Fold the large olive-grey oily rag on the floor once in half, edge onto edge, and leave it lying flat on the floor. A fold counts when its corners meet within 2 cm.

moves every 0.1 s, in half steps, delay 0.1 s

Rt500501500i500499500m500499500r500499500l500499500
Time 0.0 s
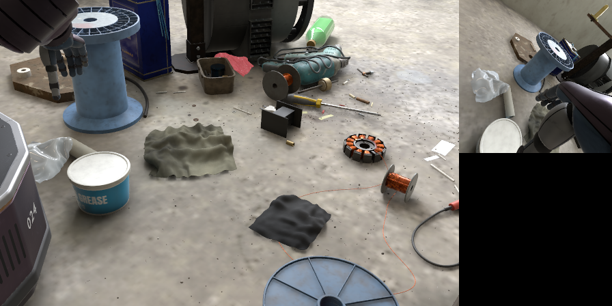C533 R427590437500600500491500600081t513490603i518589604m503590605r489590602l476588586e452530352

R507502507500508500500t500505501i500497501r500497500l500498501e486518498
R518504519500522500500t500518504i500491503m500495501r500494500l500496502e466544495
R530508530500532500500t500504501i500495501m500495500l500498501e459562505
R537512539500536500500t500502500i500496500r500496500l500498501
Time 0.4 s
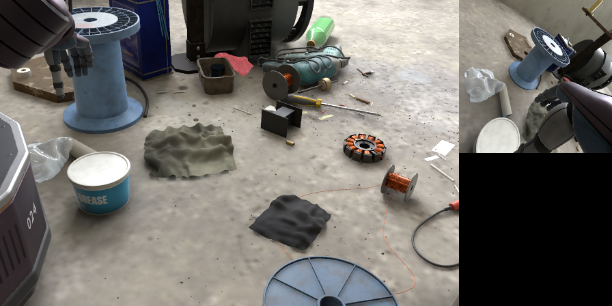C533 R429590439500600500500500600074t512499606i518583606m503587606r490585602l476585587e449533352

R542516544500534500500t500498498i500499499m500496499r500495500l500496502
R548518549500534498500i500498499m500495500r500495500l500496502
R552522551500536498500i500496500m500495500r500495500l500494503
R552528551500536500500t500502499i500495500m500495500r500495500
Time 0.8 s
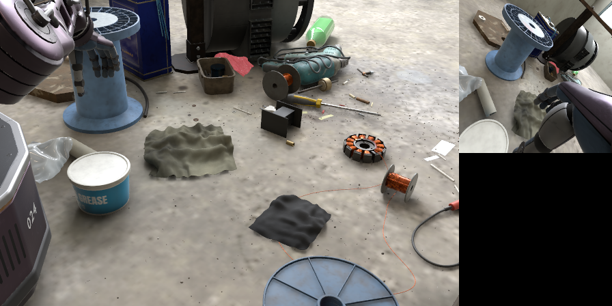C533 R438594448500600500524500597069t513499605i518580605m503581605r490580602l476581589e444545357

R548532549500536500500t500504500i500495500m500495500r500495500l501495502
R546534547500534498500t500506500i500496500m500495500r500495500
R544538546498536498500t500505500i500495500m500495500r500495500l500496501
R544544544500534498500t500506500i500495500m500495500r500495500l500494500
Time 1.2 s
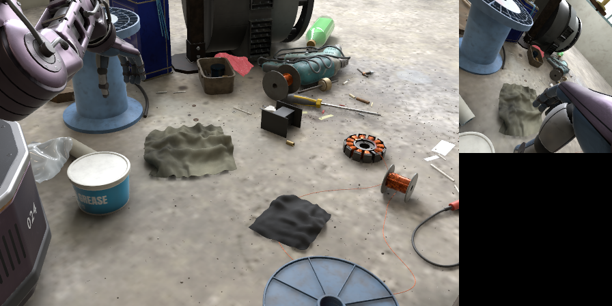C533 R448600458500600500547500588059t513503604i518574605m503575605r490574602l477576591e440556368

R541546540500534500500t500505500i500495500m500495500r500495500l500495500
R536546535500536500500t500506500i500495500m500494500r500495500l500496500
R529540528500536498500i500495500m500495500r500495500l500495500
R521536523500536498500t500505500i500495500m500495500r500495500l500495500
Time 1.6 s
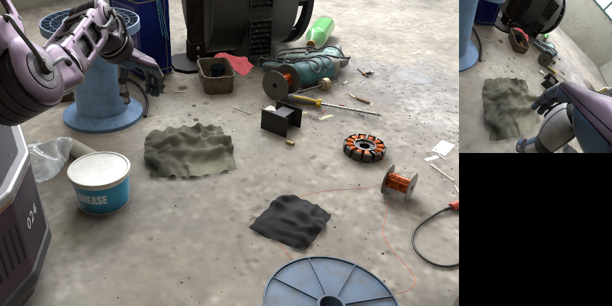C533 R456610465499600500567501574046t513509604i518568605m503568605r490568602l477569592e434564379

R514526514500526498500t500504500i500496500m500495500
Rt500504500i500497500
Rt500504500i500497500m500499500
Rt501515497i500491498m500496499
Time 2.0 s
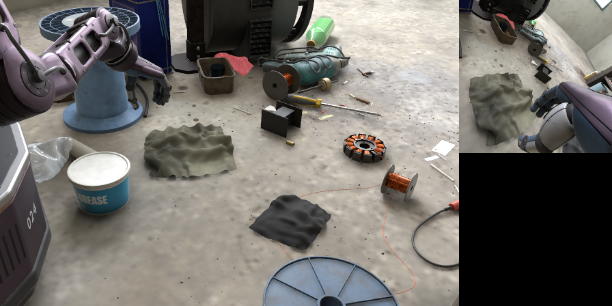C533 R459614468500600500577500564036t513514604i518563605m503563605r490564602l477565592e429569386

Rt500505500i500497500m500498500
Rt500498500i500502500m500500501e510494499
R500500502m500502500e539480495
Rm500501500e567464495
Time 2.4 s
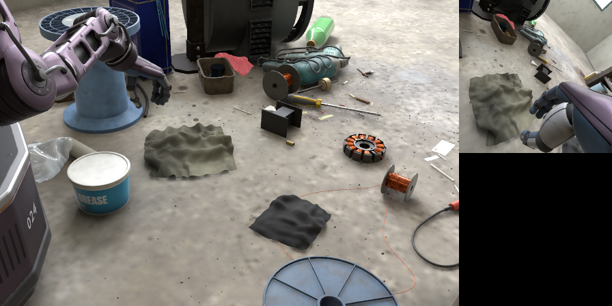C533 R459614468500600500577500564029t513519604i518560605m503562606r490564602l477565592e429568386

Re581454499
Re582448505
Re579444513
Re576442520
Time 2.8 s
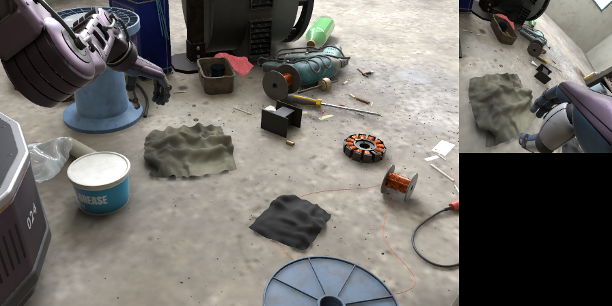C533 R459614468500600500577500564034t513516604i518562605m503562605r490564602l477565592e443560385

Re571440526
Re548456521
hold
hold
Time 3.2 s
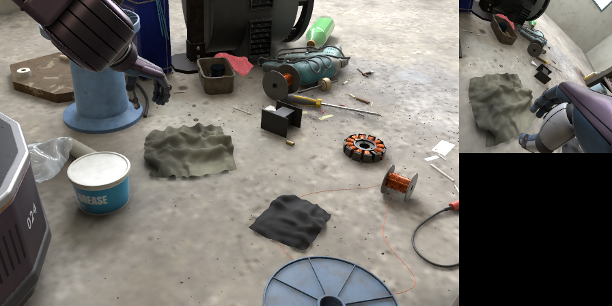C533 R459614468500600500577500564034t513516604i518562605m503562605r490564602l477565592e456550389

hold
R500502500
R500512500e502512500
R498526500e502528500
R498542500e502542500
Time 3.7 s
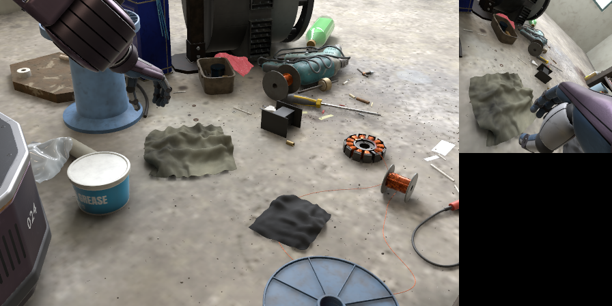C533 R459616468500600500577500564034t513516604i518562605m503562605r490564602l477565592e457550390

R500552500e498550502
R500560500e496554501
R500554500e496552501
R500546500e498546500
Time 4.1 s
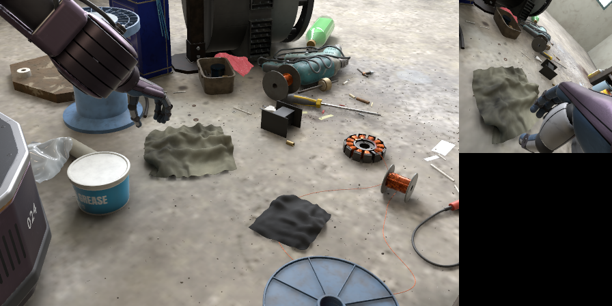C533 R459627468500600500577500564034t513516604i518562605m503562605r490564602l477565592e457559390

R500542500e500544500
R500544500e500546500
R500546500e500546500
R500542500e502544500
